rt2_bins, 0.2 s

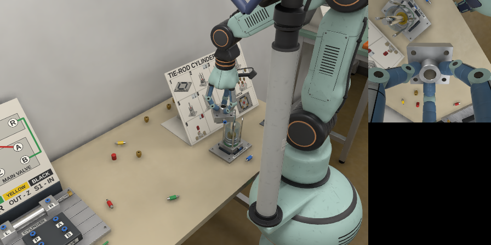R 264 77 257, 0 1 -100, -48 88 1, 23, tips 0 -21 146, 19 11 146, -13 7 146. Base. Camera -421 741 916, 64 -47 -61, -60 -80 0

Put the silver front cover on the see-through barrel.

0 137 102 129 128 128 177 240 128 128 128 128 128 128 128 128 128 128 128 128
